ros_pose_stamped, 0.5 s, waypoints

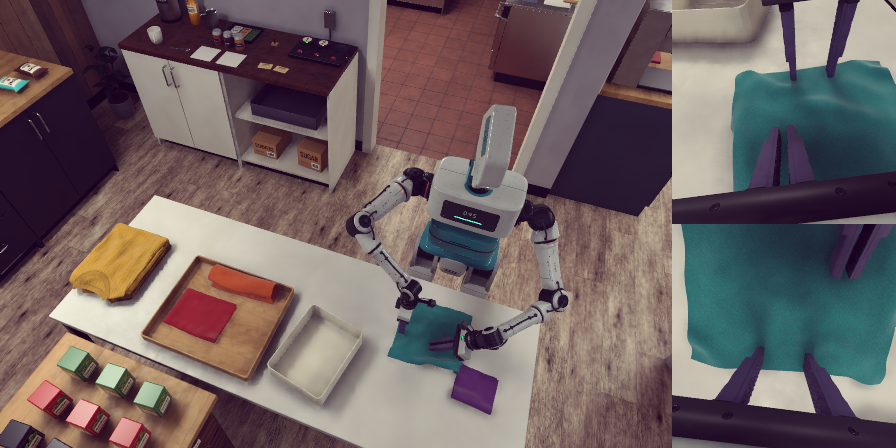R 431 -113 13, 0 0 -100, 100 2 0, 58. L 482 18 18, 7 -71 -70, -99 -10 0, 10. Base. Camera 1354 -13 1721, -59 -25 -77, -39 92 -1
right_pose: {position: {x: 0.4305, y: -0.1135, z: 0.0135}, orientation: {x: -0.701, y: -0.713, z: -0.003, w: 0.000}}
right_gripper: {position: 0.0576}
left_pose: {position: {x: 0.4821, y: 0.0185, z: 0.0180}, orientation: {x: 0.685, y: -0.618, z: 0.287, w: 0.258}}
left_gripper: {position: 0.0098}
base: {forward: 0.0000, left: 0.0000, turn_left: 0.000}

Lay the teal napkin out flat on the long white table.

right_pose: {position: {x: 0.4259, y: -0.1153, z: 0.0125}, orientation: {x: -0.710, y: -0.704, z: -0.003, w: 0.000}}
right_gripper: {position: 0.0577}
left_pose: {position: {x: 0.4819, y: 0.0217, z: 0.0233}, orientation: {x: 0.680, y: -0.632, z: 0.273, w: 0.253}}
left_gripper: {position: 0.0128}
base: {forward: -0.0003, left: 0.0000, turn_left: 0.000}
